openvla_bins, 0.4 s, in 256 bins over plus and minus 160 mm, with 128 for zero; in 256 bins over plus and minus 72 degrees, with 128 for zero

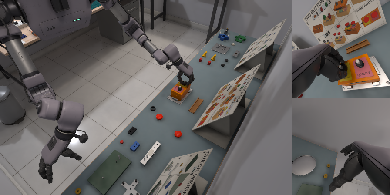R -296 253 706, 8 75 66, -76 48 -44, 96, tips 15 -12 123, 26 105 124, 5 106 125, -16 106 122, -40 102 103. L 239 -94 1223, 3 68 74, -93 -24 26, 24, tips 16 -28 124, 22 -66 125, 5 -67 125, -12 -43 56, -28 -40 51. Base. Camera 1720, -2 -68 -73

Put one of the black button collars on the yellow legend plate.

128 128 128 128 128 128 255 128 128 128 128 128 128 128 128 128 128 128 128 128 128 128 128 128 128 130 178 182 23 127 132 130 128 126 129 128 127 129 128 128 128 128 128 128 128 128 128
